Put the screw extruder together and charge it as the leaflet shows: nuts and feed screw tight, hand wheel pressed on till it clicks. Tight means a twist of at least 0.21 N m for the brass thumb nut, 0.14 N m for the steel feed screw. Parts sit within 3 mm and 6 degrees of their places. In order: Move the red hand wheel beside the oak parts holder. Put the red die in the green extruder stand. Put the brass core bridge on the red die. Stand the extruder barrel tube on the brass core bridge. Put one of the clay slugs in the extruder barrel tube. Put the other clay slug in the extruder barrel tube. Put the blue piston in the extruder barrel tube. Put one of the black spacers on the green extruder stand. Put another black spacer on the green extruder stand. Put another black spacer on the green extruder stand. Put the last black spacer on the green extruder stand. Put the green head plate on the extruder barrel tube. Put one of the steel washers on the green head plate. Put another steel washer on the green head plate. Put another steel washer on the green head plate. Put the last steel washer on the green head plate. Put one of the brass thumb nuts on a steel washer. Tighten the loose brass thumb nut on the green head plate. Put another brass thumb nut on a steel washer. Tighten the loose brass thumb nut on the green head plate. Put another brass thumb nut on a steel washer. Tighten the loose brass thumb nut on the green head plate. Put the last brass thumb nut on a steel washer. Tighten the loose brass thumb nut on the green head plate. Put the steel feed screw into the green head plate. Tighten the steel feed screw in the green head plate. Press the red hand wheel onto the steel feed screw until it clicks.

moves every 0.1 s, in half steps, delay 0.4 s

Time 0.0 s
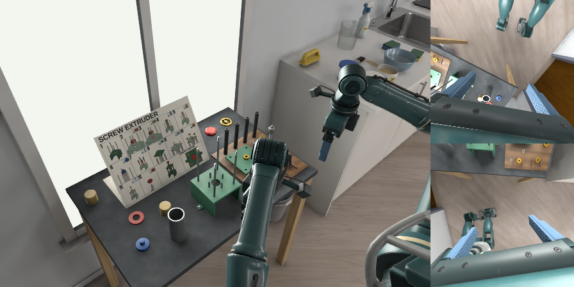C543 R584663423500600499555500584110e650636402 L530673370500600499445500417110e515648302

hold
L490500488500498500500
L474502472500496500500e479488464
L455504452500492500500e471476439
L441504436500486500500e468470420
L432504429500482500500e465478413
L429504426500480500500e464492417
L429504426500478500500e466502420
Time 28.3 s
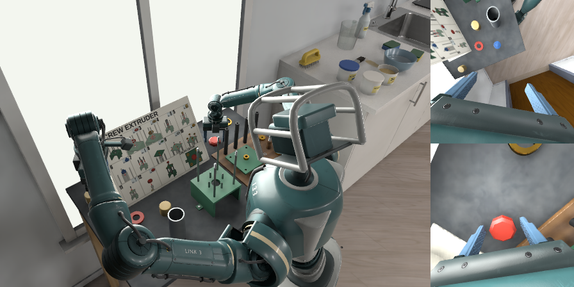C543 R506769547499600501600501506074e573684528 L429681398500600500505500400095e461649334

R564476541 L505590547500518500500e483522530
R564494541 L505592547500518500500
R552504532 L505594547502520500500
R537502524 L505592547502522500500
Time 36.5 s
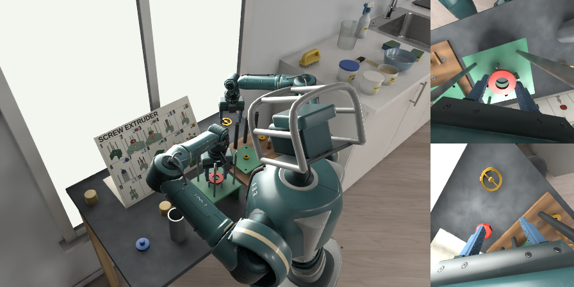C543 R524752558500600501600500506074e591682528 L507746465500600498402500483057e470670403

L500512500
hold
hold
L500504500498500500515
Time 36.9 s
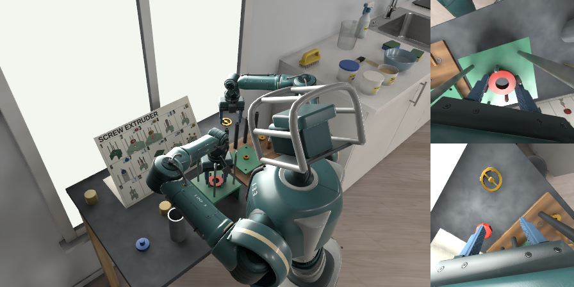C543 R524752558500600501600500506074e591682528 L507750465500600498402500483057e469672404

L500504500498500500509
hold
hold
R500504512500506500505 L500488500
R497512534500516500500 L500464500
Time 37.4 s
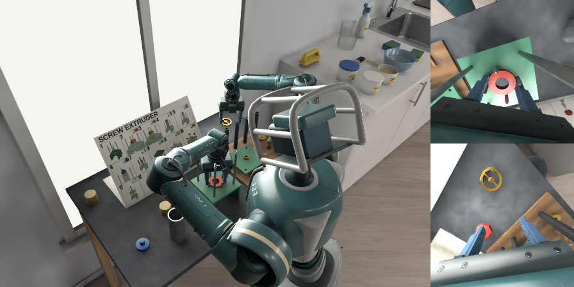C543 R524752558500600501600500506074e591682528 L507751465500600498402500483066e469672404

R496518550498526500500 L500432500
R496522554498532500497 L500410500
R496520554500536500500 L500398500
R496518552502538502500e458506499 L500392500e511446483
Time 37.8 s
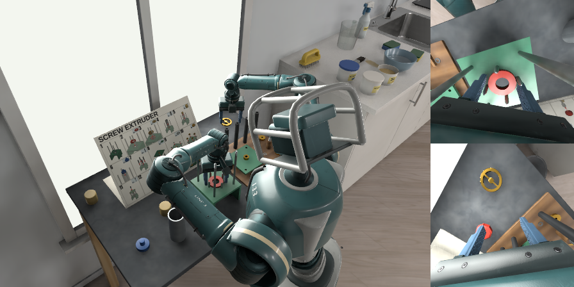C543 R524753560500600501600500503079e589682528 L507749465500600498402500483066e469671403

R496522552502536502500 L490404488500498500500
R497528554500536500500 L466424470500494500500
R495536542500530500500 L443456450500490500500
R496542524502518500500 L427490436500488500500
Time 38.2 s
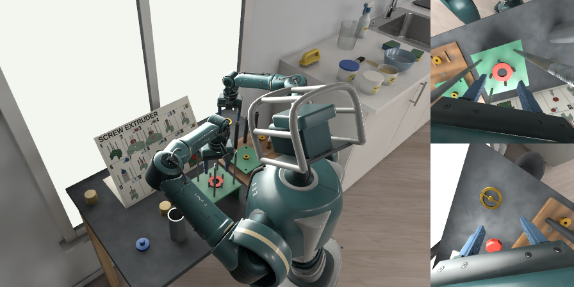C543 R522757572500600499597500478076e579684528 L507729465500600498402500483066e471661400

R499534508502508500500 L422512431500486500500
R500516502 L420522431500484500500e457508416
L422526431500482500500e463508413
L422526429500482500500e469514416
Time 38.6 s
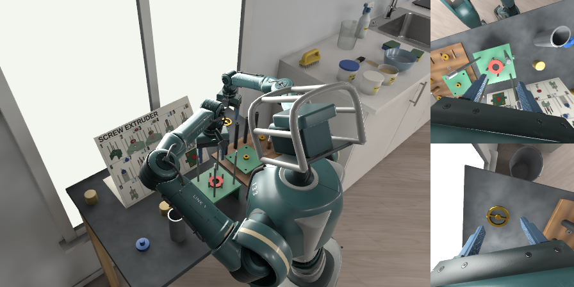C543 R522764582500600499589500455076e569690527 L498715457500600499403500477066e464656387

L422528431500482500500e473518417
L422528431500480500500
L422528431500480502500
L422526431498480502500
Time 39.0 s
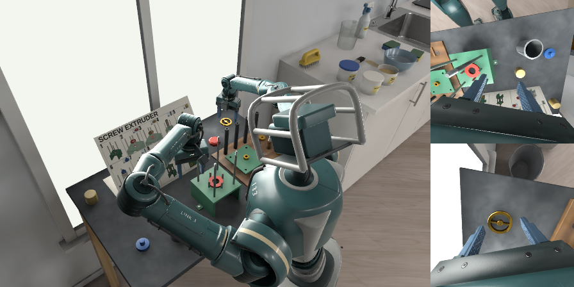C543 R522768582500600500588500453076e568692527 L481720442501600499406500465066e455658368

L422526431498480500500
L420528431500480500500e499520427
L420528431500480502500
L422528431500482502500
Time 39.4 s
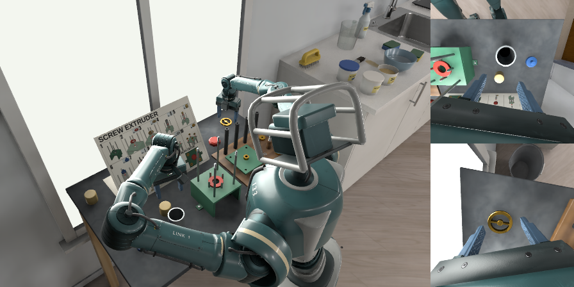C543 R522767582500600500588500453076e568691527 L463726427500600500412500452066e451664350

L423534433500484500500
L423538433500484500500
L436550443500488502500
L454564460500490502500e501526480
